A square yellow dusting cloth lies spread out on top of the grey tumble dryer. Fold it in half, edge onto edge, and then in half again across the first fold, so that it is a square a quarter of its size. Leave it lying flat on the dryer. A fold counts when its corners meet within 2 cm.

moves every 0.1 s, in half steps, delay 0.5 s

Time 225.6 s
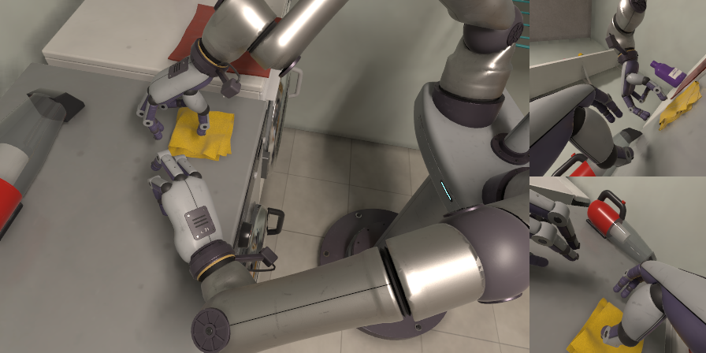C556 R464630359499600496400498493060t517514636i526591638m506590638r489530588 L467626325442554561518581445058t516485637i526412638m506411638r489469588

R488502494490484500500t500502500 L526502528500486466500
R486502494490484500500t500499500 L526502530498488464500
R486504494490484502500t500504499i500497499m500497499r500500498 L524504530498488464500
R488506492490484502500t500501500i500500499m500499500r500501500 L522506530498488466500
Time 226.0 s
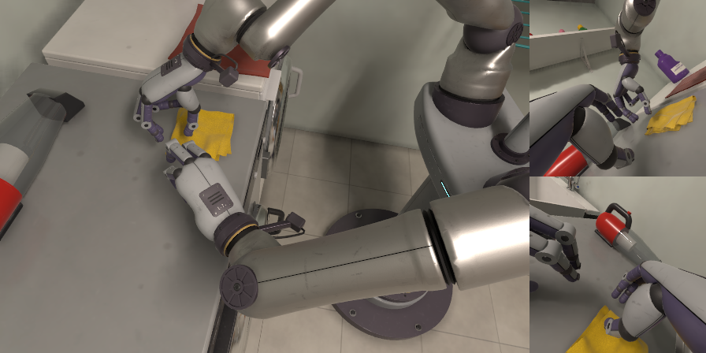C556 R462629357498599488402496481035t517526637i525576638m505578638r489530588 L474625330453569555544573447060t516486637i526410638m505410638r489469588

R488506494490484502500t500503500i500499500m500499500r500500499 L522506530498488466500
R488508494490484502500t500506499i500497500m500497499r500499496 L522510532500488464500
R488510494490484502500t501511498i500495499m500495498r500498495 L520512532500486464500
R490512494490484500500t500498500i500502500m500502500r500500502 L518516532498486464500
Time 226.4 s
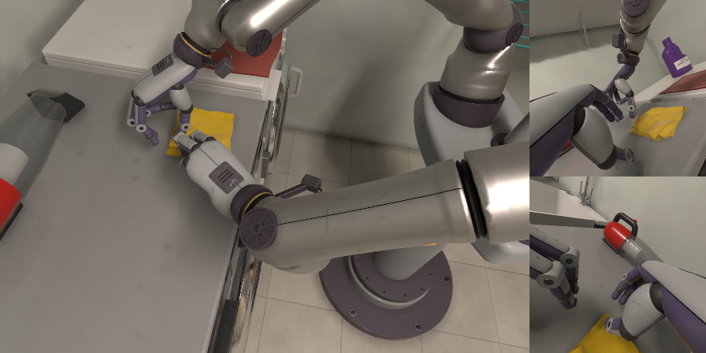C556 R458630355500598479406493468032t517526636i525574638m506574638r489531588 L482627337469580551569556454060t516486637i526410638m505410638r489469588

R492514498490484500500t499495501m500504501 L514516532498488466500
R494512498488484502500 L510518528498488466500
R494510498488484502500 L506520524498486466500
R496510500490486502500 L502518520500488468500
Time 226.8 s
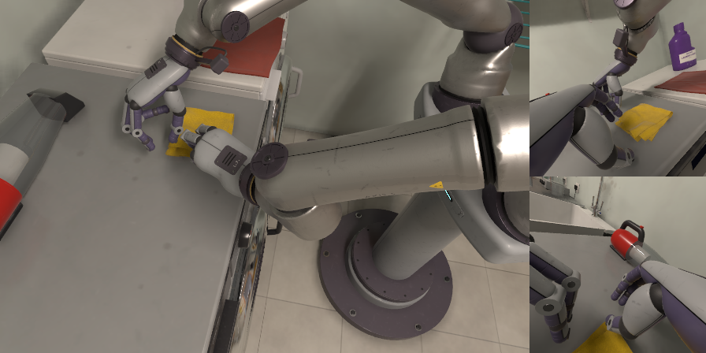C556 R456631354501596473409490459024t517531636i524572637m506572637r489530585 L486629343485586549583538460060t516486637i526410638m506410638r489469588

R498508500492488500500 L500514512500490474500
R500504502496492500500 L500508506498494486500
hold
L500500500
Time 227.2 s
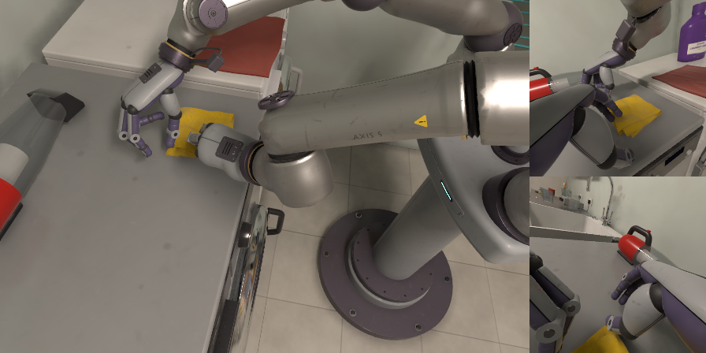C556 R455634353504594466415485449029t516529636i525574638m505574637r489530588 L490633349502588548594515468060t516486637i526410638m505410638r489469588

hold
R500502500
R500508500 L500506500
R500514500 L500512498
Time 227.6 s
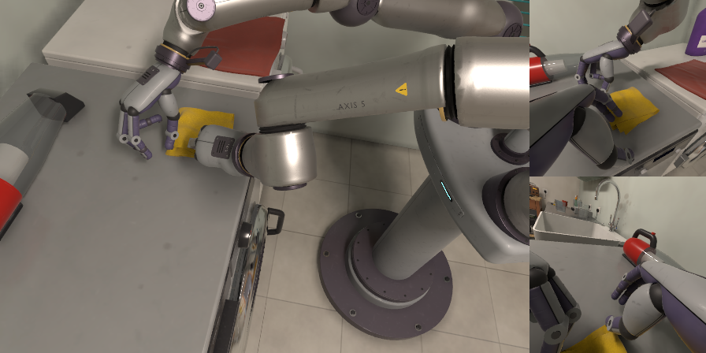C556 R455635353506593463419483444030t516529636i525575638m505575637r489530588 L490635352513587548596500474060t516486637i526410638m506410638r489469588

R500516500 L500516498
R500514500 L500514500
R500512500 L500510500
R500510500 L500508500
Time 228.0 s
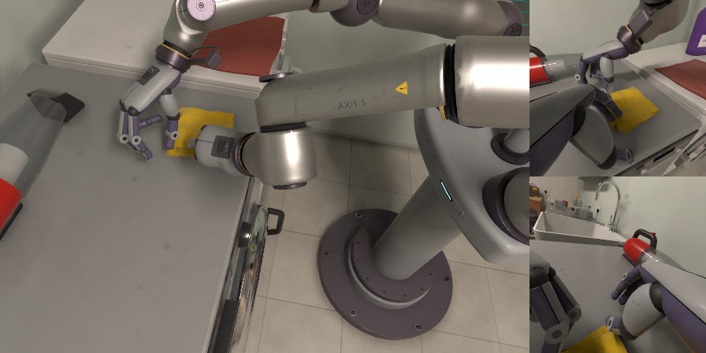C556 R455636353506593463419483444030t516529636i525575638m505575637r489530588 L490636352513587548596500474060t516486637i526410638m505410638r489469588

R500506500
hold
Rt500499501
hold
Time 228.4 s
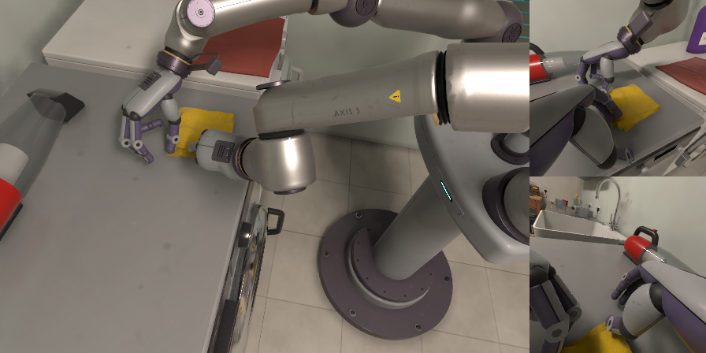C556 R455639353506593463419483444030t516529636i525575638m506575637r489530588 L490638352513587548596500474060t516486637i526410638m506410638r489469588

hold
R500508498 Lm500500501
R500510498t500498500 L500500500
L504500500
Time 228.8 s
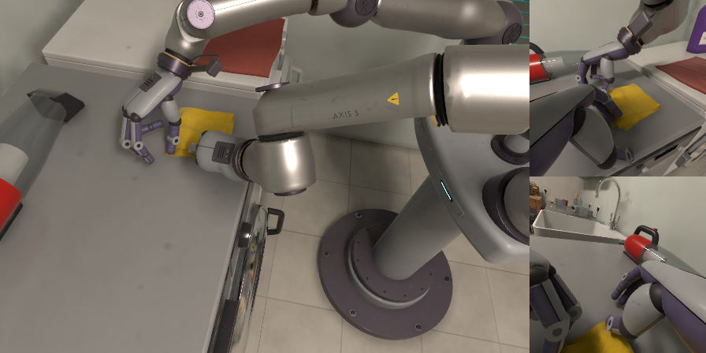C556 R455639353506593463419483444029t517529636i525575638m506575637r489530588 L490639352513587548596501474060t516486637i526410638m505410637r489469588

L508502500
Rt498497501 L510502500
L508502502
L506502502
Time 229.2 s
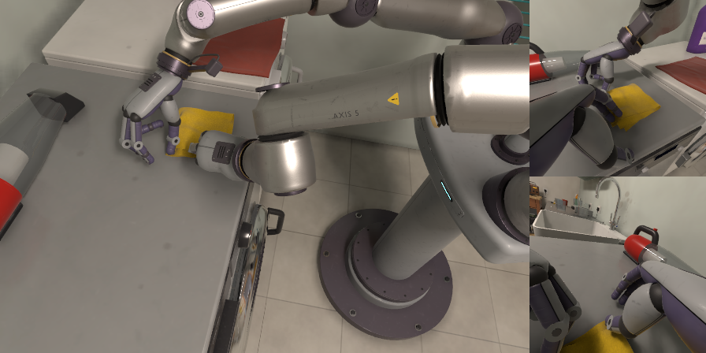C556 R455639353506593463419483444029t517529637i525575638m505575637r489530588 L490639352513587548596501474060t516487637i526410638m506410638r489469588

Rt498496500
hold
Lm500501499
Rt498496501
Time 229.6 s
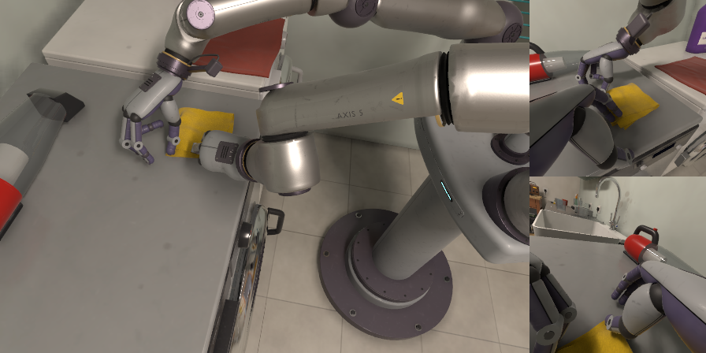C556 R455639353506593463419483444029t517529637i525575638m506575637r489530588 L492639352513587548596501474060t516487637i526410638m505410638r489469588

Rt497496501 L502502500m500502499
L506500500
L506500500
L506500500
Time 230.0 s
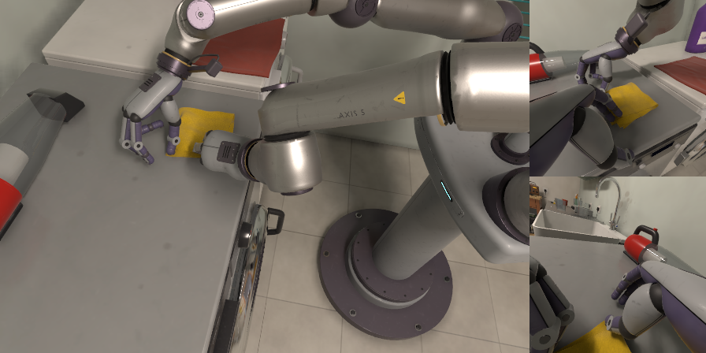C556 R455639353506593463419483444029t517529636i525575638m506575637r489530588 L492638352513587548596500474061t516487637i526410638m505409638r489469588

Rt497495501
Lm500500501
hold
Rt497495501
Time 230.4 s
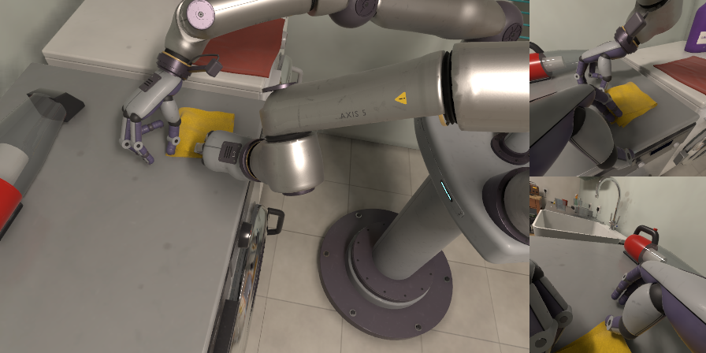C556 R455639353506593463419483444029t517529637i525575638m506575637r489530588 L493639352513587548596500474060t516487637i526410638m505410637r489469588

R500510500 L500500500
L500496500
L500492502
L492488502
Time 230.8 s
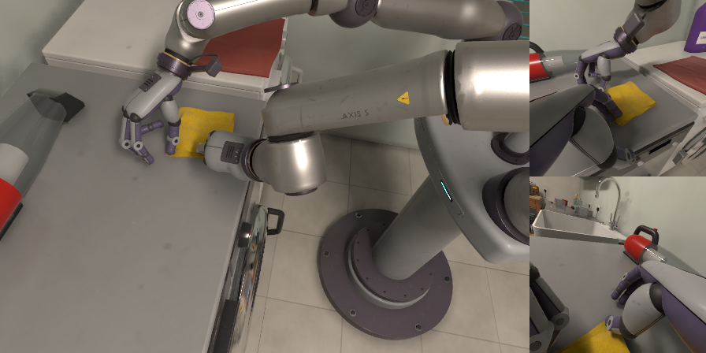C556 R455639353506593463419483444029t517529637i525575638m505575637r489530588 L494639352513587548596500474060t516487637i526410638m506410638r489469588

Rt497494501 L482486502
L472492504
L470500508
L476508506
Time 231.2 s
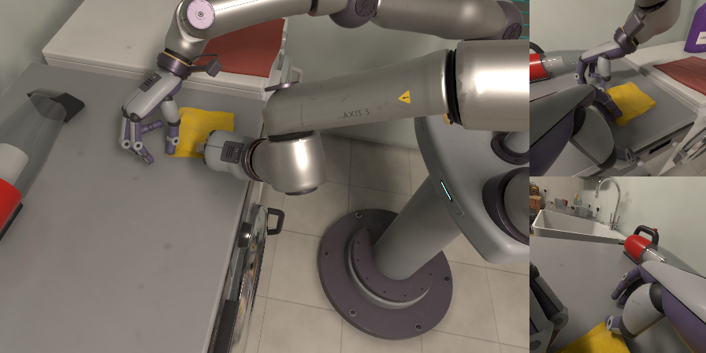C556 R455639353506593463419483444030t517529637i525575638m505575637r489530588 L494638352513587548596500474060t516487637i526410638m506410638r489469588

L484512504
L492512502
Rt496494500 L498510500
L506504498
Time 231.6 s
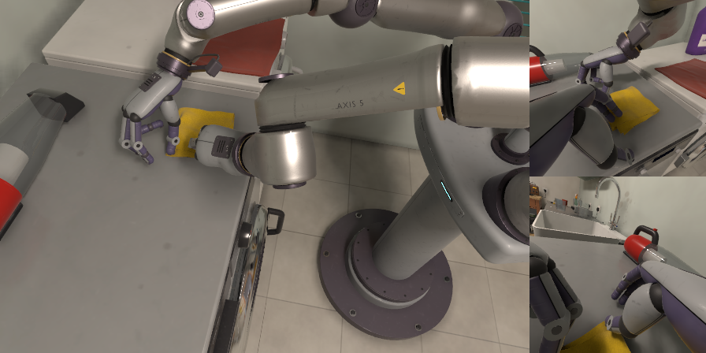C556 R454639353506593463419483444030t517529637i525575638m506575637r489530588 L489636353513587548596500474060t516487637i526410638m506410638r489469588

L512502498
L516502496
L518502496m500500499
L518502496
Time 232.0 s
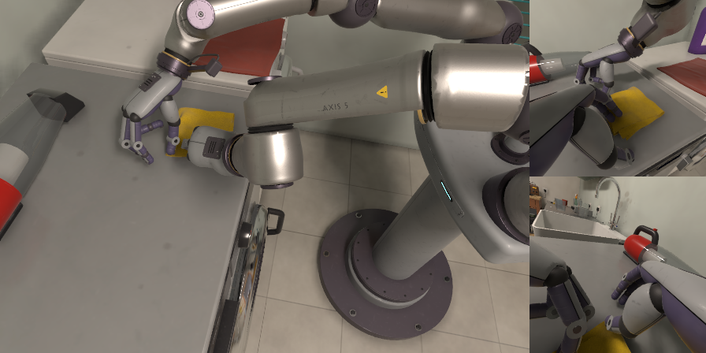C556 R454639353506593463419483444030t517529637i525575638m506575637r489530588 L486638353513587548596500474060t516487637i526410638m506411638r489469588

L516502498
Rt496494501 L508500498m500502500
hold
Lm500503500
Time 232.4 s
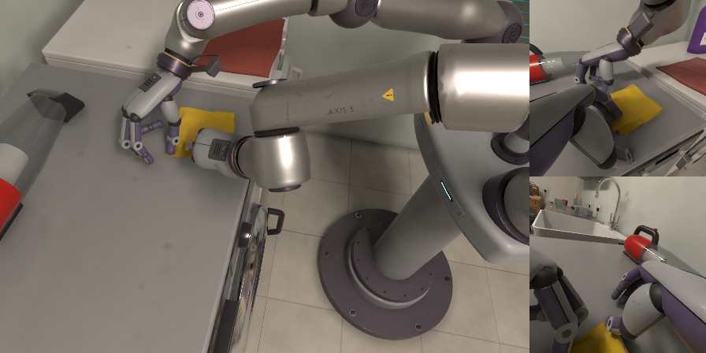C556 R455639353506593463419483444030t517528637i525575638m506575637r489530588 L490638353513587548597501474061t516487637i526410638m506409638r489469588

L500502500
hold
R500504500
R500496500
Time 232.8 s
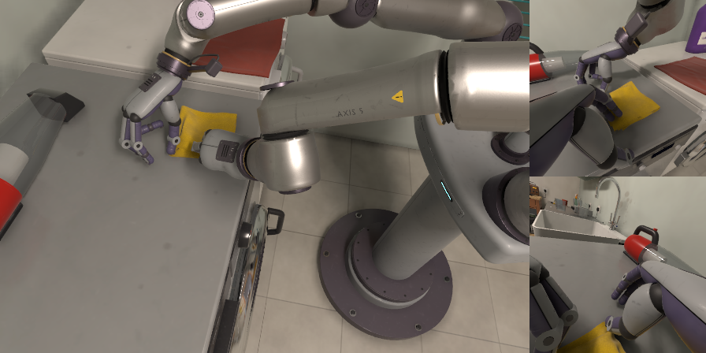C556 R455639353506593463419483444030t517528637i525575638m506575637r489530588 L492638352513587548596500474061t516487637i526410638m505409638r489469588

R498488498 Lm500502500
R494480494t498498500
R492476488t502503499
R494482488t503505499
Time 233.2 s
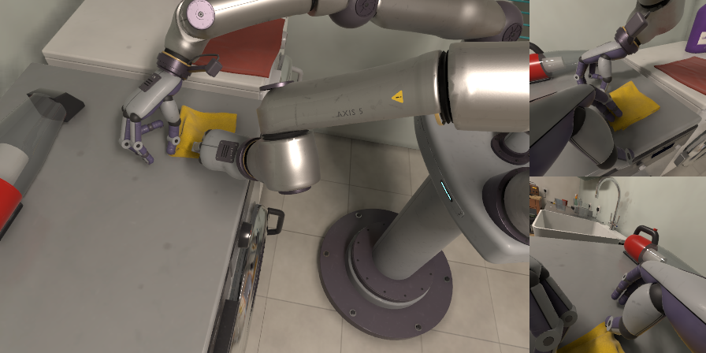C556 R455639353506593463419483444031t516527637i525575638m506575637r489530588 L492639352513587548596500474060t516487637i526410638m506410638r489469588

R498492492
hold
Rt501501500
Lm500499500
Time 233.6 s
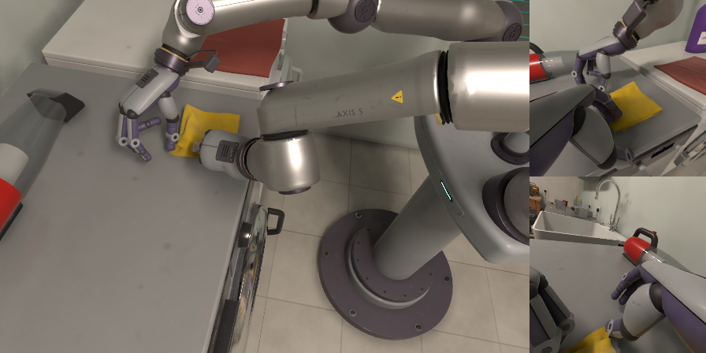C556 R454635352506593463419483444034t514524637i525575638m505575637r489530588 L492639352513587548596500474060t516487637i526410638m505411638r489469588

L500500500
L500496500
L500490500
L498482498
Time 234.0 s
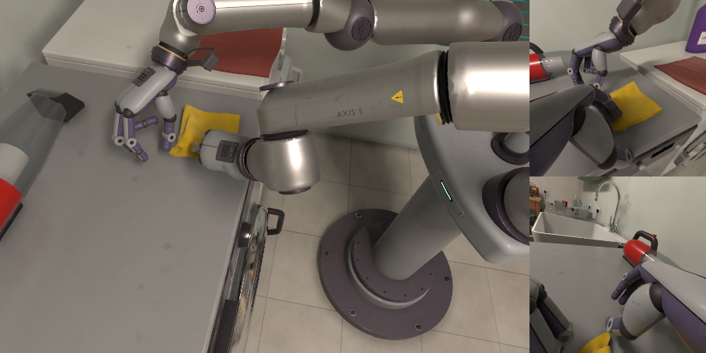C556 R453634351506593463419483444031t516527637i525575638m506575637r489530588 L492639352513587548596500474060t516487637i526410638m505411638r489469588

L496476492
L492472484
L488474478
L492484486
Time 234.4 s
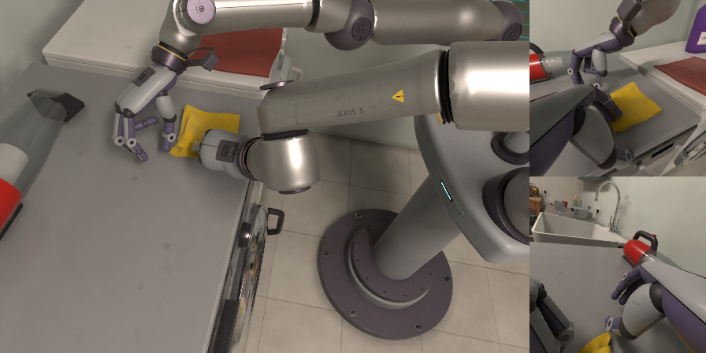C556 R453634351506593463419483444031t516528637i525575638m505575637r489530588 L492638352513587548596500474060t516487637i526410638m506411638r489469588

hold
L500500500
hold
R498498500
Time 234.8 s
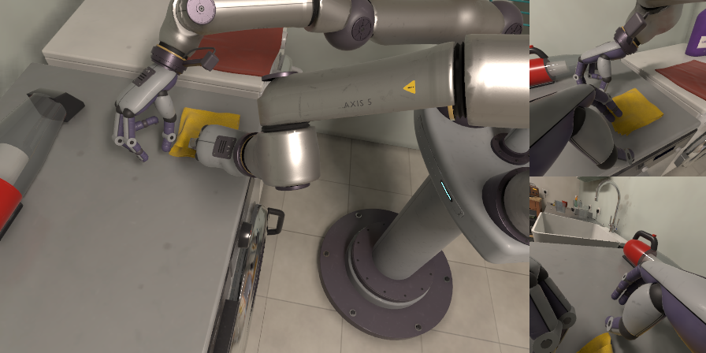C556 R453634351506593463419483444031t516528637i525575638m506575637r489530588 L490632349513587548596500474060t516487637i526410638m505411638r489469588

R498496506500504500500
R506494516500508500500
R512494522500510500500 L500502502
R516492526500510500500
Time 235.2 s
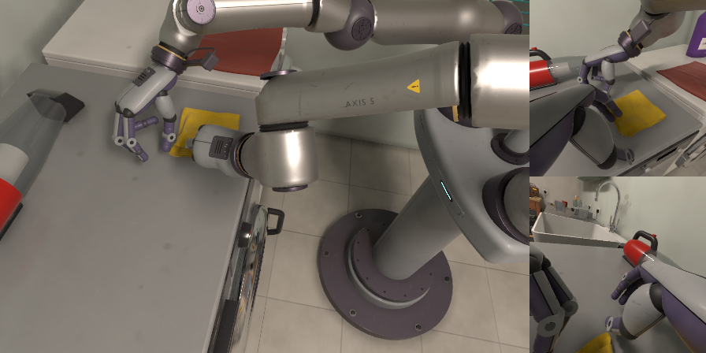C556 R453634351506593463419483444031t516528637i525575638m505575637r489530588 L490632349513587548596500474060t516487637i526410638m505411638r489469588

R514498530500506500500 L498504504
R514500532 L498506504
R512508526 L500510506
R506518514 L500512504
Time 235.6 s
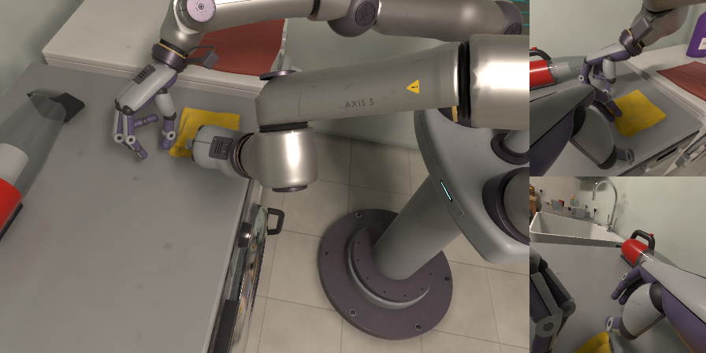C556 R454633353505592462417483448031t516528637i525575638m506575637r489530588 L490632349513587548596500474060t516487637i526410638m506411638r489469588

R502522506 L500514504
R500520502 L500514504
R500518500 L500512504
R500516500 L500512502
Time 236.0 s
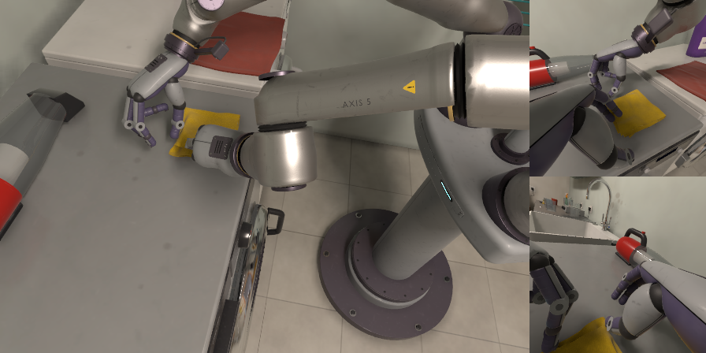C556 R457633359503592462415482450031t516528637i525575638m505575637r489530588 L490633350513587548596500474060t516487637i526410638m505411638r489469588

R500512500 L500510500
R500506500 L500506500
hold
hold
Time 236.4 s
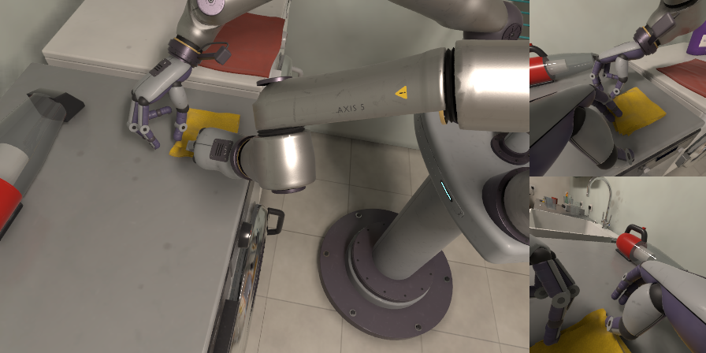C556 R457637360503592462415483450030t516528637i525575638m506575637r489530588 L490636350513587548596500474060t516487637i526410638m506411638r489469588

hold
R500506498 L500504504
L500508506
Rt498500500 L500510504
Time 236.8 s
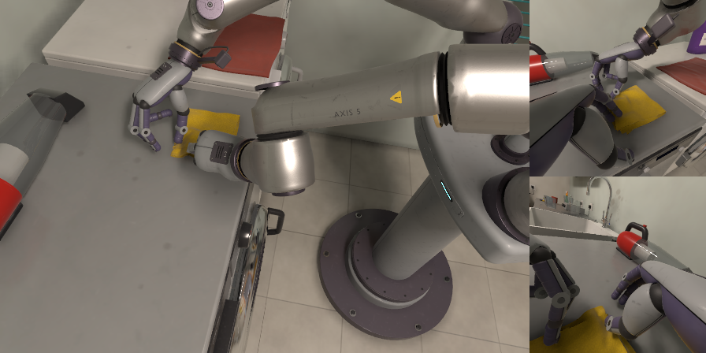C556 R457639360504592462415483450030t517528637i525575638m506575637r489530588 L490637351513587548596500474060t516487637i526410638m506411638r489469588

R502506500t498500501 L500506500
L502504500
Rt498499501 L506502500
L510502500
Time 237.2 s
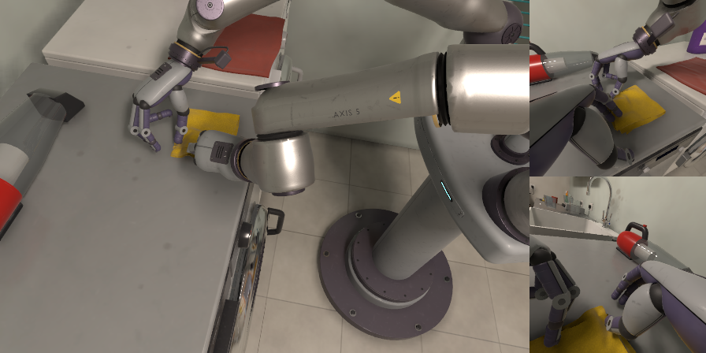C556 R457639360504592462415483450030t518528636i525575638m506575637r489530588 L490638351513587548596500474060t516487637i526410638m505411638r489469588

L510502500
Rt497498500 L510502502
R500508498t497497500 L508502502
Lm500501501
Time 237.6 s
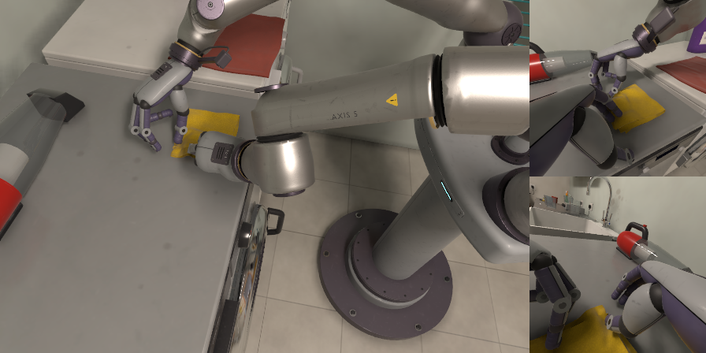C556 R457639360504592462415483450029t517530637i525575638m505575637r489530588 L490639351513587548597501474060t516487637i526410638m506410637r489469588

Rt497497500
Rt497497500
hold
R500506498
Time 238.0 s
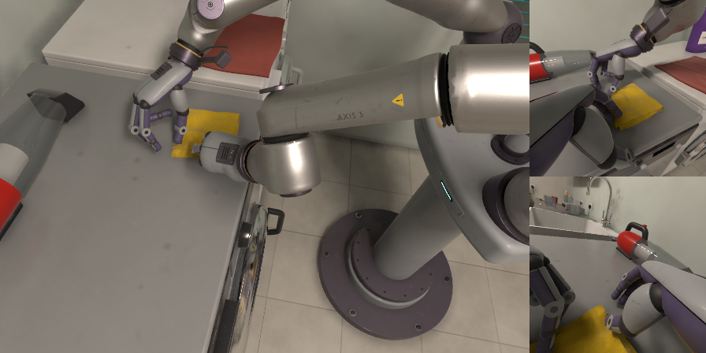C556 R457639360504592462415483450029t517529637i525575638m506575637r489530588 L492639351512587548596501474061t516487637i526410638m506409638r489469588

R500502500t497497500
R500496500 Lm500502500
R500490500
R500482500
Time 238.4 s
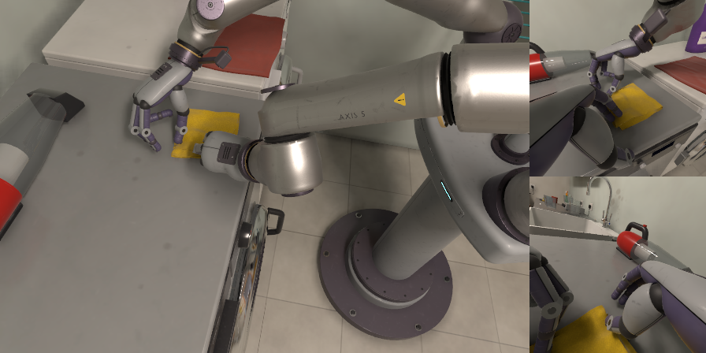C556 R457639360504592462415483450029t517529637i525575638m505575637r489530588 L492639351512587548597501474061t516487637i526410638m505409638r489469588

R502476502t501500500 Lm500502499
R504472504t502501500
R508474508t502502500 L502498500
R510476512 L500492498
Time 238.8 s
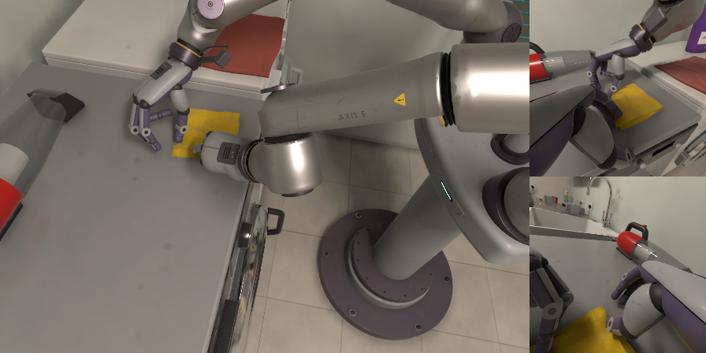C556 R457638360504593462415483450031t515527637i525575638m505575637r489530588 L492639351512587548597501474060t516487637i526410638m506410638r489469588

R512482514 L498482496
R512488516 L494476492m500499501
R512494514 L488472482
R508496510 L484474476m500499500
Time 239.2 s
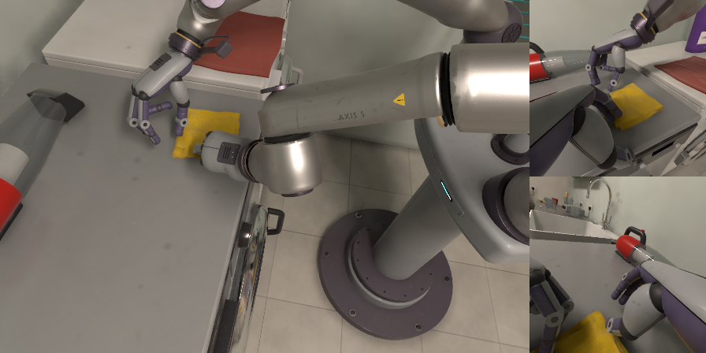C556 R458632361504592462415483450031t516527637i525575638m506575637r489530588 L492639351513587548596500474060t516487637i526410638m506411637r489469588

R506498506 L482480474
R504498506 L482488480
L490496488
R502500502
